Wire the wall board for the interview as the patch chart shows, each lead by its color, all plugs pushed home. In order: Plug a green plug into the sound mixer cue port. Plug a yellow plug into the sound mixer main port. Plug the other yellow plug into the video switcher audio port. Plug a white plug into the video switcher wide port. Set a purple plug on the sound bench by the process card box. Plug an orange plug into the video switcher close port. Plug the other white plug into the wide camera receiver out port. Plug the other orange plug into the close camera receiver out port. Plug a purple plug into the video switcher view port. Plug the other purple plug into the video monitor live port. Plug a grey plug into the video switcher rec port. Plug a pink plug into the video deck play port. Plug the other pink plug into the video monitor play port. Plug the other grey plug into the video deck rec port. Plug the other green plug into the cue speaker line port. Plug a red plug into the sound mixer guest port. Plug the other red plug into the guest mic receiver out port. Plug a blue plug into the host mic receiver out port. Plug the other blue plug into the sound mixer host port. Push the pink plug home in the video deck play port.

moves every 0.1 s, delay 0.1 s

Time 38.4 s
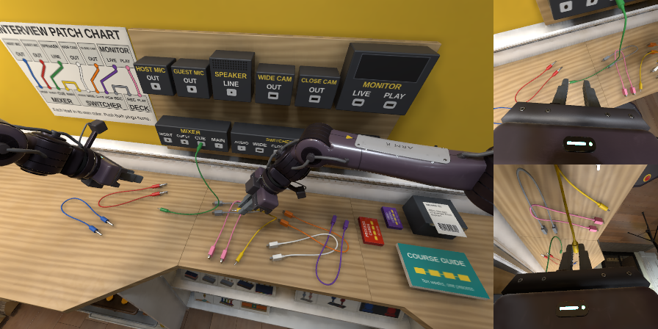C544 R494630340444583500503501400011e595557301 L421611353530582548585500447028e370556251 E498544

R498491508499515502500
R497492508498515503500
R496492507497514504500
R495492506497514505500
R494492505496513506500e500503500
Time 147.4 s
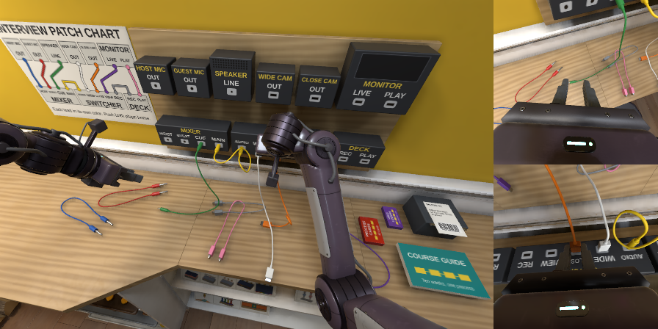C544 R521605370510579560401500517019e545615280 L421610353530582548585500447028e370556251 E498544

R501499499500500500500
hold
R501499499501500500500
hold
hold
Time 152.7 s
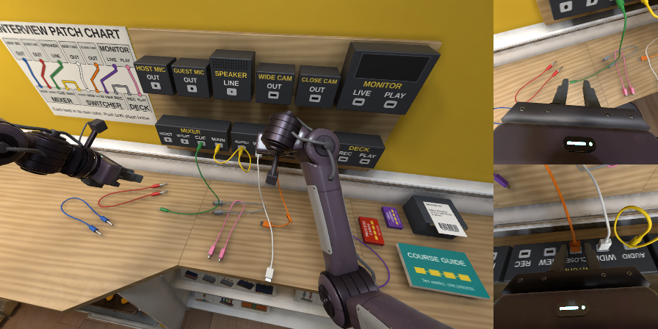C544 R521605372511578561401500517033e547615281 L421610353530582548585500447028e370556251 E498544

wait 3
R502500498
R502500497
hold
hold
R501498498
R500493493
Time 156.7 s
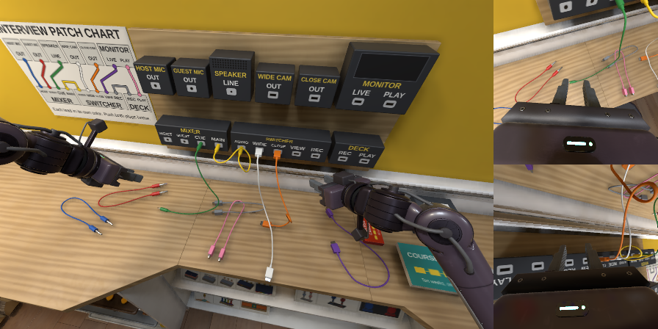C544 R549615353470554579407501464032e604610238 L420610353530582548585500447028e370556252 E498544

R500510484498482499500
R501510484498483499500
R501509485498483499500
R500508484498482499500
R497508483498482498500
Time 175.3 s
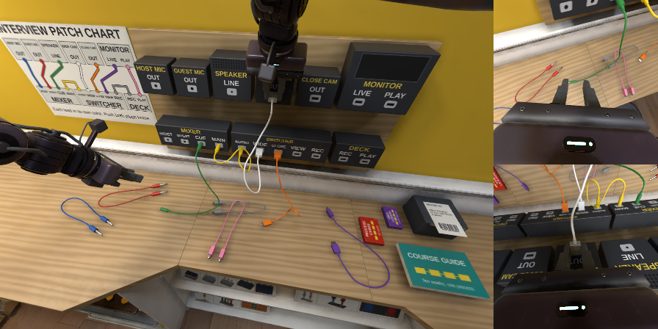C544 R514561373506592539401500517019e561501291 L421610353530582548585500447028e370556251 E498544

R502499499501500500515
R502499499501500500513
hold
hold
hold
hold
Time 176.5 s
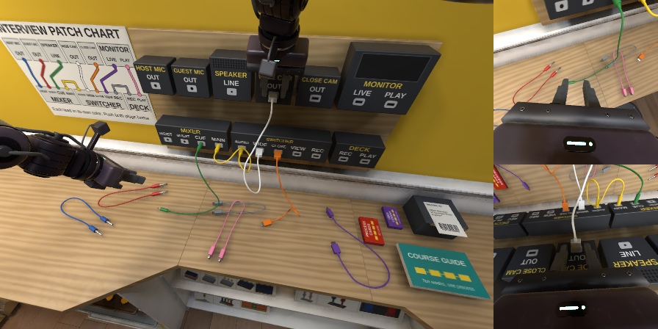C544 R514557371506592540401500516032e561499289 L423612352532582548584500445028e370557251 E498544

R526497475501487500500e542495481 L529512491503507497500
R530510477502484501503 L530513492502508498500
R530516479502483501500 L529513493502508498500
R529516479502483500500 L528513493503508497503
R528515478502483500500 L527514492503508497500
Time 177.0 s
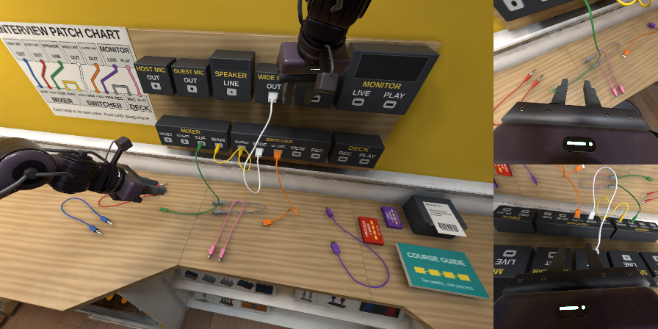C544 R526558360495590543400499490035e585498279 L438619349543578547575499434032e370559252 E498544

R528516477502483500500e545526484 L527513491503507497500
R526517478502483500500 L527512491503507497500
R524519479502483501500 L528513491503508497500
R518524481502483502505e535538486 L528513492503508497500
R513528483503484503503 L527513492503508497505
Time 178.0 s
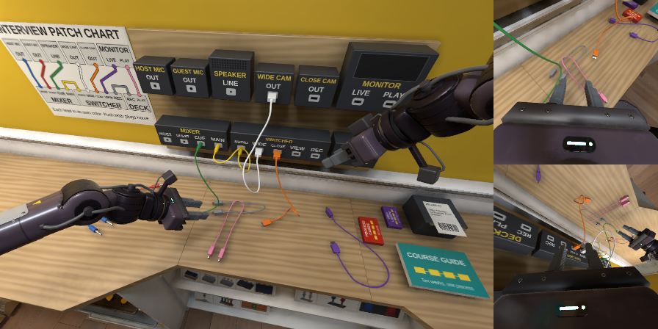C544 R546584340461583539427498432038e625536259 L468634341563567539552500415036e374568261 E498544

R508530482504483504500 L528509502501505497500
R507530483504484504500 L529509503501505498500
R506530483504484504505 L529508505501505498500
R505533482504484504500 L529508505501505498500
R502535482503485505500 L529509504501505498500
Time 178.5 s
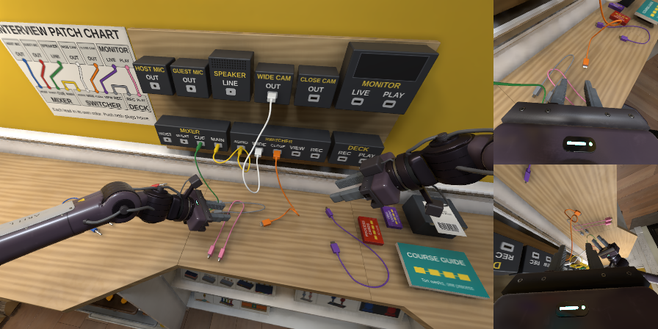C544 R551601331443577530452499413038e629554246 L484640343570564533543499410033e381575271 E498544

R495537483503488506500 L528509503501505498505
R490538484503490507497e500498498 L528508503501505498500e519508519
R488539484502491507500 L527507504501505498500
R488541483502490508500 L527507505501505498500
R489539485502491508500 L526509504501505498500
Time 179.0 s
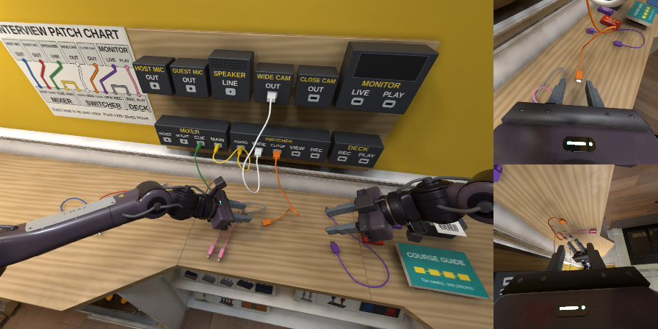C544 R548622323429568519473499404043e629557242 L500644346575561526533500406038e391581282 E498544

R489537486502492507500 L526508504501505498500
R490529488502494505500 L527508503501504498500
R493519491501496504500 L527508504501502498503
R496508494501498502500 L527506505501501499500
R498502497 L525505505e525503513
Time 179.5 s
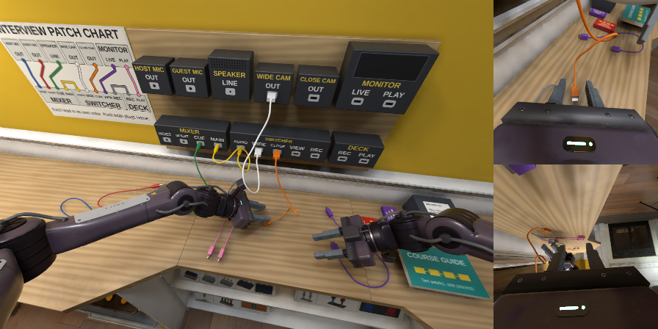C544 R543640316419558511487499401040e628556250 L515650349579557521526500403038e404586289 E498544

R499499499500500500500e500503503 L520503504
L514501503500500500503
L507500501500500500495
hold
hold
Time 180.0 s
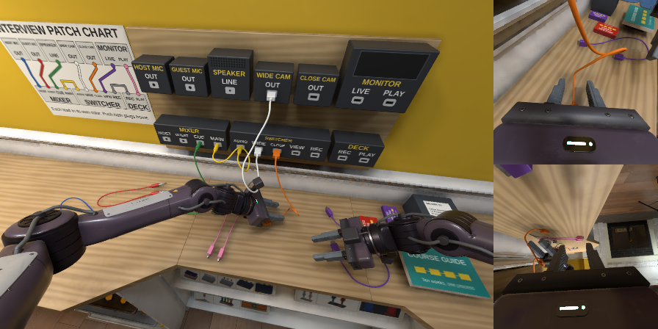C544 R542640316419557510487500401040e628556250 L525651351579557520525500403041e412587293 E498544

hold
hold
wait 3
R497499499 L497499499
hold
hold
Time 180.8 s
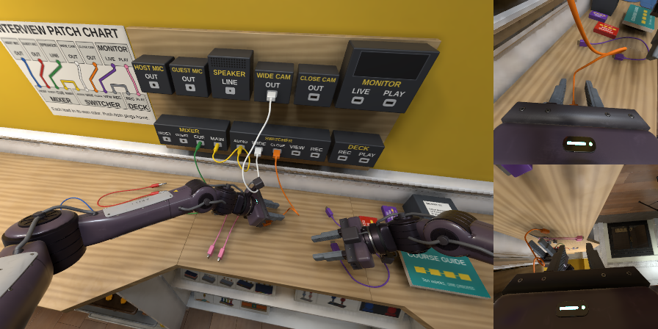C544 R542640316419557510487500401040e628556250 L525651351579557521525500403036e412587293 E498544

hold
L499499499500500500503
L501500500
L503500501
L504500501500500500497
L504501500
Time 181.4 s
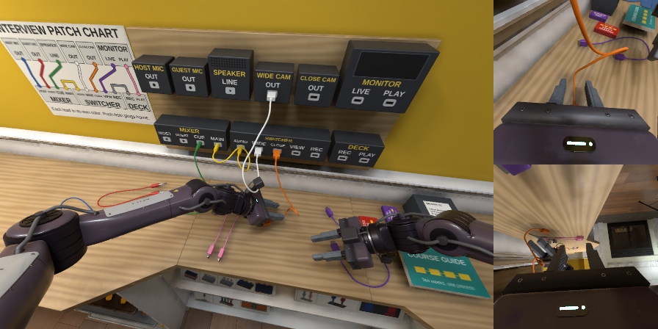C544 R542640316419557510487500401040e628556251 L526651352579557521525500403036e413588293 E498544

L505501500
L505501500
L504500501
L504500501
L505500501
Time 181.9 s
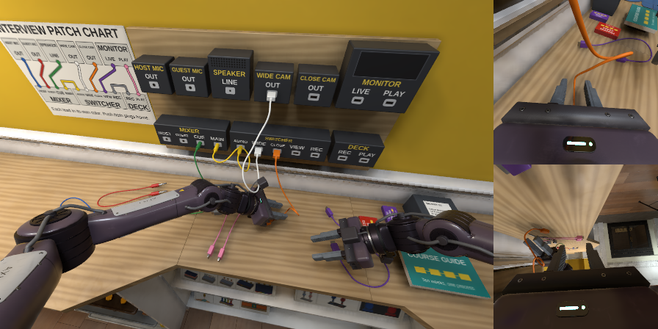C544 R542640316419557510487500401040e628556251 L528652353579558520525500403033e416588294 E498544

L505500501
L504501500501500500503
L504501500
L504501501500500500497
L504500501
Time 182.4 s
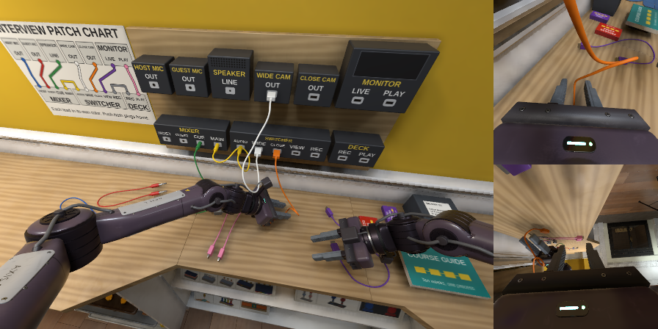C544 R542640316419557510487500401040e628556251 L531653354579557521525501403033e419589295 E498544

L505500501
L504500500
hold
hold
L499499499
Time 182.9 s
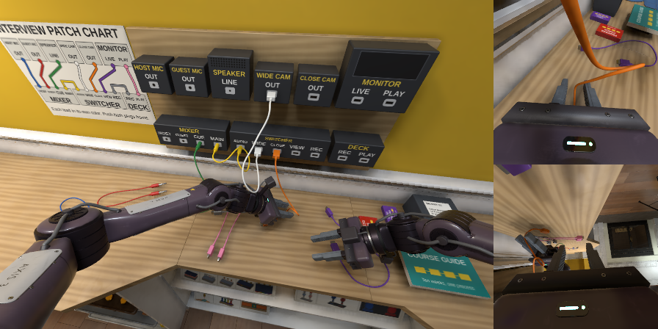C544 R542640316419557510487500401040e628556251 L534654354579558521525500403030e421589296 E498544

hold
hold
L499499499500500499470
hold
hold
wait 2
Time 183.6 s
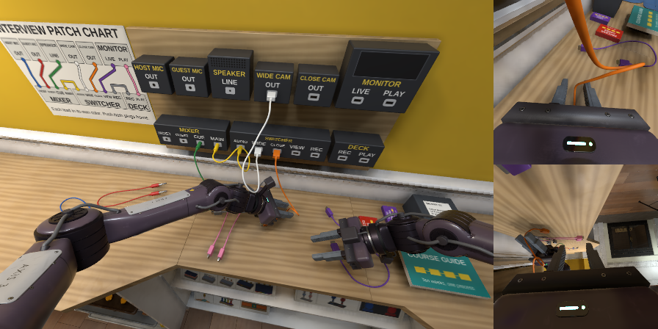C544 R542640316419557510487500401040e628556251 L534654354580557521525500403030e421589296 E498544

hold
hold
hold
hold
hold
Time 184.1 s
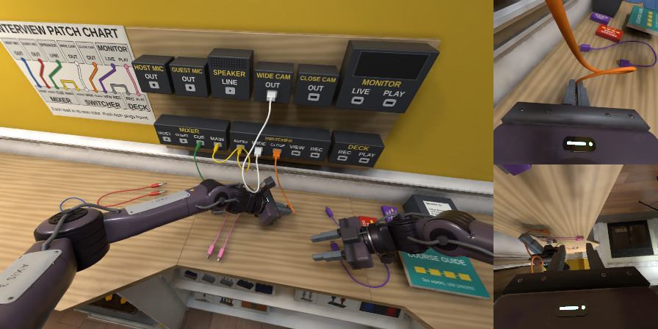C544 R542640316419557510487500401040e628556251 L534654354580557521525500403002e421589296 E498544

hold
hold
hold
hold
L499496496
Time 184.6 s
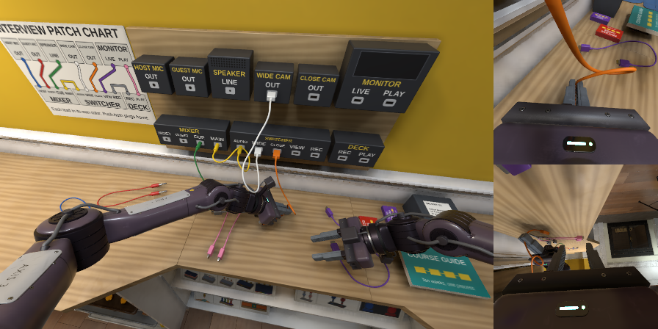C544 R542640316419557510487500401040e628556251 L534654354580557521525500403002e421589296 E498544

L498492492500501500500
L497487488500503501500
L496483485500504500500
L496482484500504500500
L496482484500505500500
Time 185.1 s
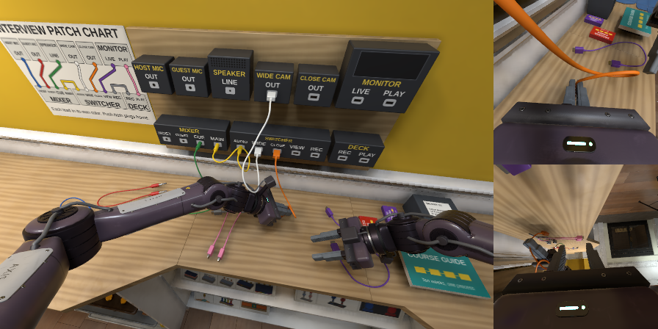C544 R542640316419557510487500401040e628556250 L533649350580557518522500402002e417588295 E498544

L496482484500505500500
L496484484500505500500
L495486482500505500500e491491500
L494487480500505500500
L493488480500506500500
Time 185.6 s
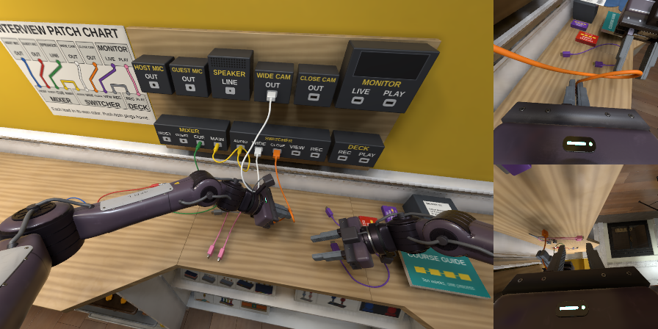C544 R542640316419557510487500401040e628556251 L531640341581558511513500401002e411583295 E498544

L493488480500506500500
L493488480500506500500
L493488480500506500500
L494487481500506500500
L494486481500506500500
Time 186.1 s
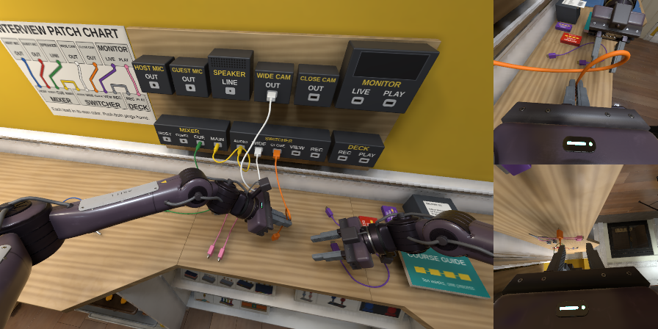C544 R542640316419557510487500401040e628556251 L528634331582558502502500400002e406580293 E498544

L494484482500506499500
L493484484500505500500
L494483486500505500500e494488501
L494483487500506500500
L495486490500505500500
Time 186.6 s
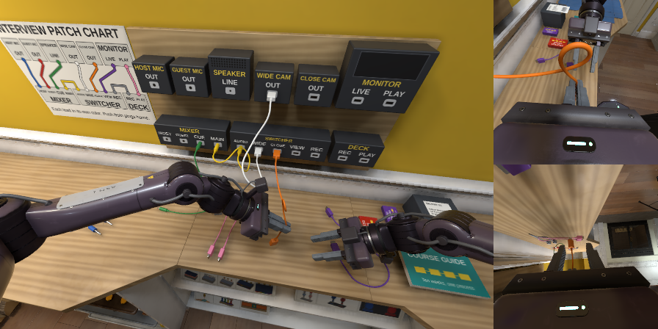C544 R542640316419557510487500401040e628556251 L525625322581558494492501400002e401575292 E498544

L497489493
L499494495500501500500
hold
L499500499
hold
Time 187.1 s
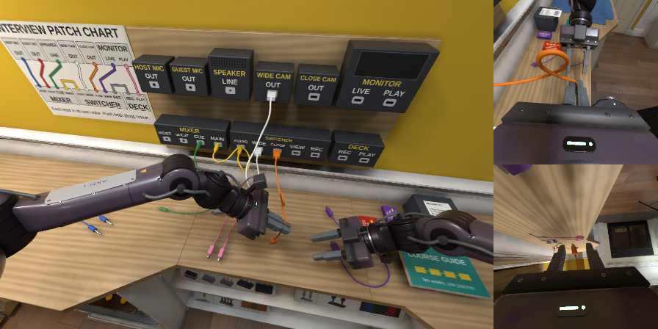C544 R542640316419557510487500401040e628556251 L524621319581558490487501401002e400573292 E498544

hold
L499499499
hold
hold
R496499500501499500500
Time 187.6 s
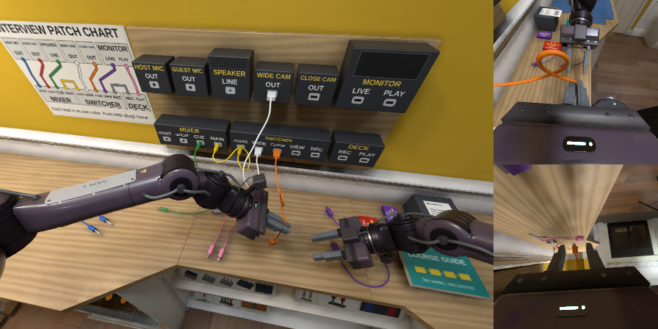C544 R542640316419557510487500401040e628556251 L524621319581558490487500401002e400573292 E498544

R492500502501497501503
R489501503502496501500
R487501503503495501497e496503517
R485501503503494502500
R484501503503493502495e494506519 Le502500501
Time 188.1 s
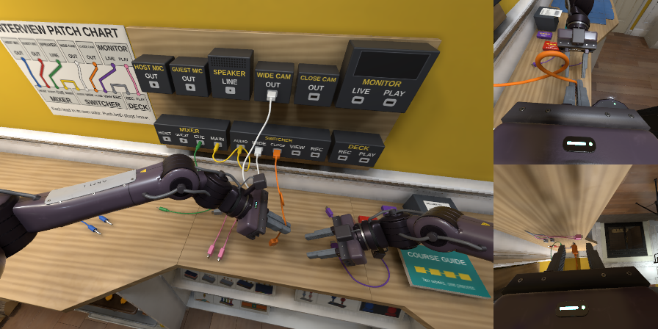C544 R538640317417556507493503400040e627556256 L524621319581558490487500401002e400573292 E498544

R484500504503494502500
R484500503503494502500
R485500505504494502500
R485501505503494502500
R485501504503494502500
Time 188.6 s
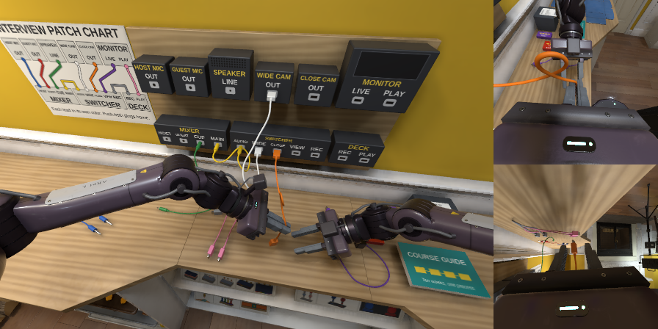C544 R529641320415552500505508400035e624559266 L524621319581558490487500401002e400573292 E498544

R485500503503494502497
R485500501502496501507
R484499499501497501500
R485497498
R486496498
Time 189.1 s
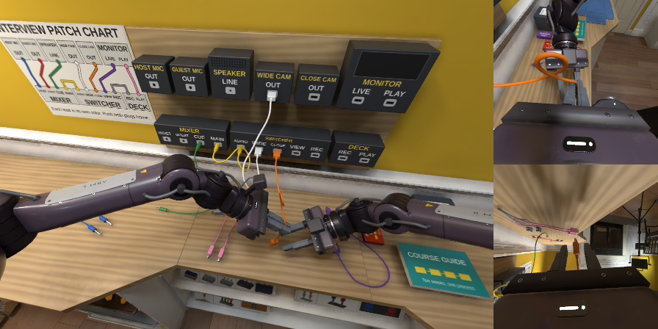C544 R521642321413549494514512402032e620560274 L524621319581558490487500401002e400573292 E498544

R488497498
R491499498
R495499498
R498499498500500500503
hold
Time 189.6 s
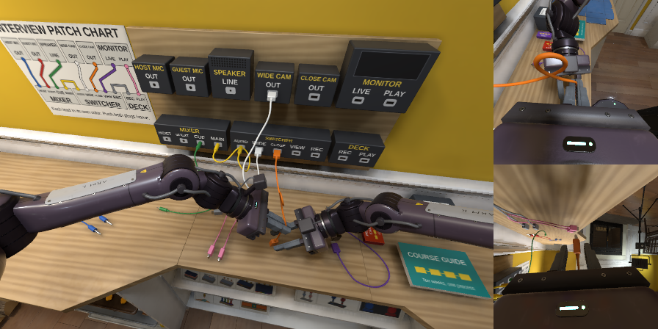C544 R516641321413549493515513402032e619561276 L524621319581558490487500401002e400573292 E498544

R499500499500500500496
R499500499500500499485
hold
R498500499
hold
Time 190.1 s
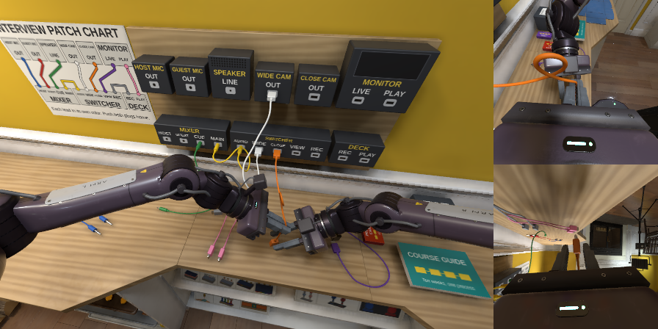C544 R516641321414550493515512402021e619561276 L524621319581558490487500401002e400573292 E498544

hold
hold
hold
hold
R499499499501500500480
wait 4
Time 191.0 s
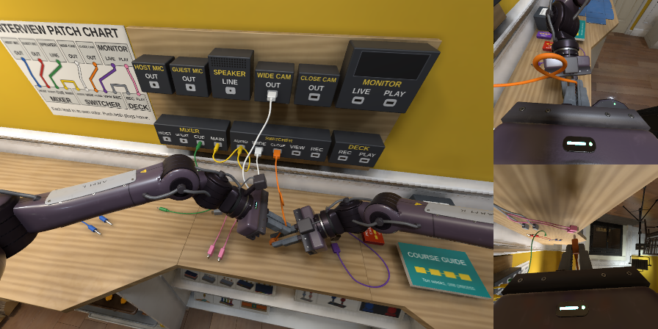C544 R516641321413550494515513402011e618561276 L524621319581558490487501401002e400573292 E498544

hold
hold
hold
L499499499500500500527
hold
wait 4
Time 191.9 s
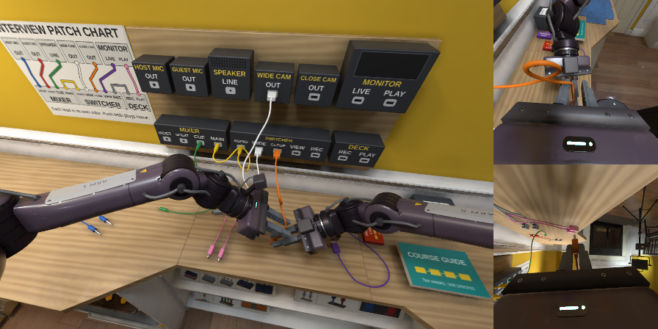C544 R516641321413550494515513402011e618561276 L524621319581558490487500401028e400573292 E498544

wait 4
L495497497
R500499499 L490493495
R504495498502501500500 L483488494
R509489498504502500500 L478485492
R516484497508502499500 L475487493500498500500
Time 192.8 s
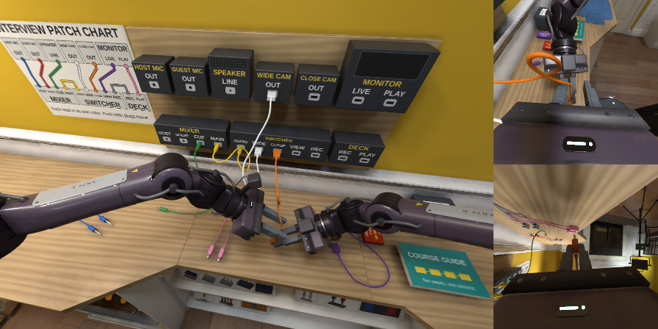C544 R516641321413550495514514402011e619561275 L520618317581558490487500401029e396572289 E498544

R520480496511502499500 L473491496500496501500
R522477497512503499500 L472497501499493503500
R521475499512503499500 L471501505499490504500
R515474502513503499500 L470504506500489504500e483492481
R509474504514503499500 L470505506500489504500
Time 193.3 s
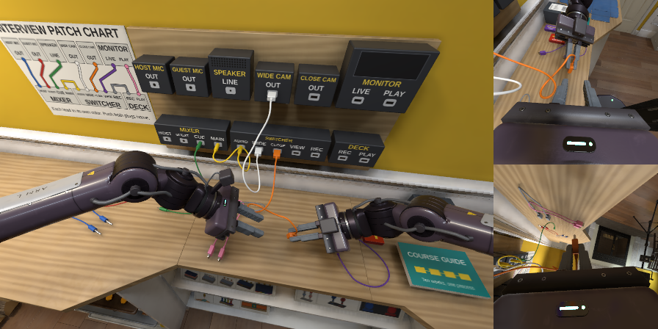C544 R528630320414551509509533406011e627557258 L505615317579561498498499400029e385568280 E498544

R506474506515504499500 L471505507500489505500
R504475507515504499500 L471505506499489505500
R504474507515504499500 L471504506499489504500
R504473506515504499500e501503478 L472505506499488504500
R504472506515504499500 L473507507500488505500
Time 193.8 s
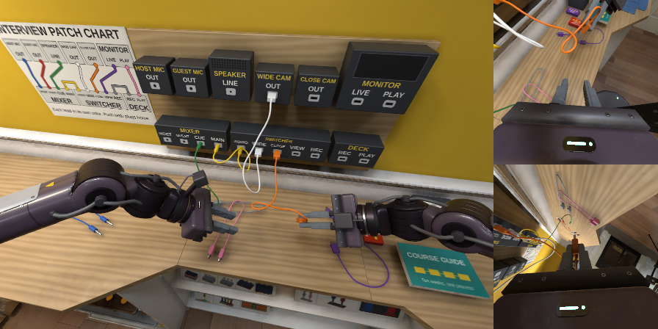C544 R532616324417547529504558418011e629556243 L489618321573567514520499402029e377565269 E498544

R505472506515504499500 L474508509499489505500
R505473507516503499500 L477512512499489504500
R505474507515503499500 L479516513499488503500e498498495
R505474507515504499500e498505485 L478517514498488503500
R504473506515504499500 L478515515498489504500
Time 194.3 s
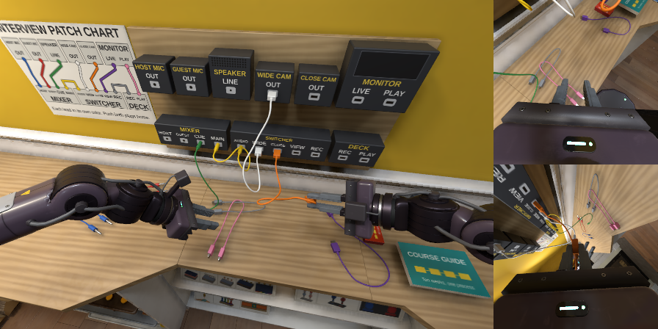C544 R535601328420538547501578438011e629556232 L476624327562573528541499409029e374564262 E498544

R504473507515504499500 L479516514498489504500
R504472509515504499500 L480515513499489504500
R501472514515504499500 L484512510499491503500
R499472518514504499500 L488508507499493502500
R498471520513503499500 L494504503
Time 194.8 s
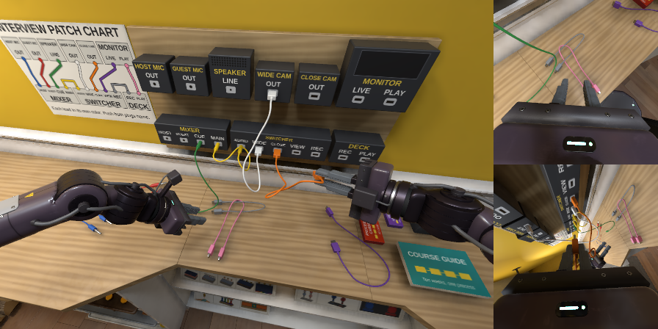C544 R537585334425524562499593463011e629557227 L465631335551578537559500419029e373564262 E498544

R498471520513503499500 L498501500
R498470520513504499500
R498470520513504499500
R498472521513503499500
R498474521512503499500
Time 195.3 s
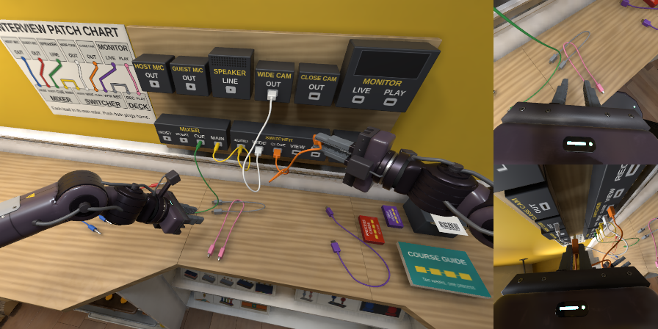C544 R536569346430509571499599487011e630556236 L463633336549579538561500421029e373565261 E498544

R499480525508502500500
R499486527504501500500
R500491523
R501495516e498494516
R501498507
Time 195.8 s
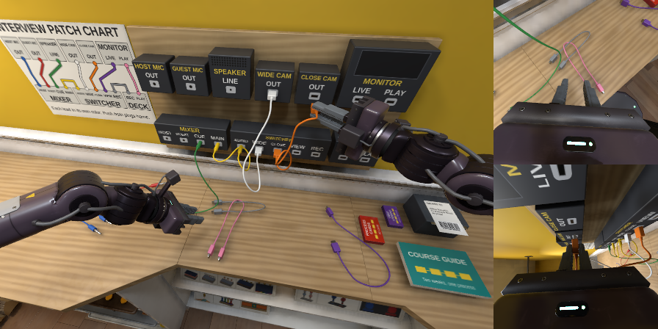C544 R535560360432500573500600500011e629554248 L463633336549579538561500421029e373565261 E498544

R501499500
hold
hold
hold
hold
hold
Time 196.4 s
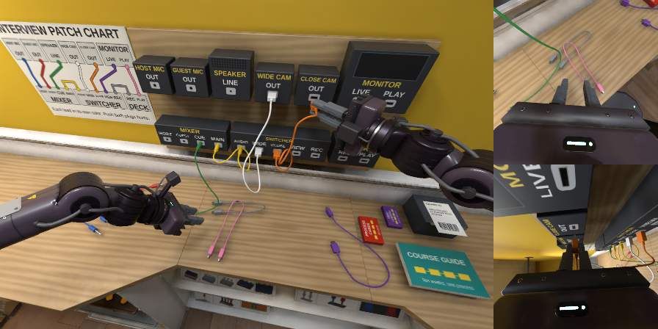C544 R535560362432500574500600500011e629554250 L463634336549579538561500421029e373565261 E498544

L501499499
hold
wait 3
R500499501
R500498502
R500498502
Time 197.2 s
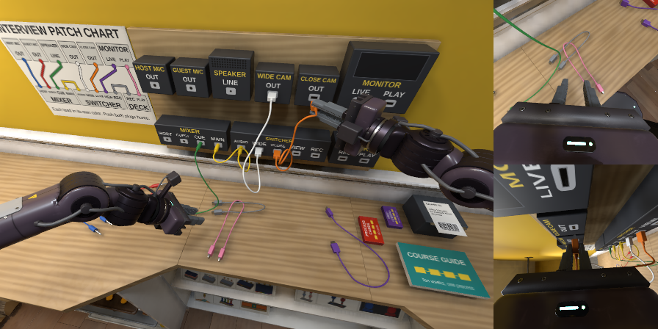C544 R535560362432500574500600500011e629554251 L464634336549579538561500421029e373565261 E498544

R500499502
R500499503
R500499503501500500500
R500499502
R501500501
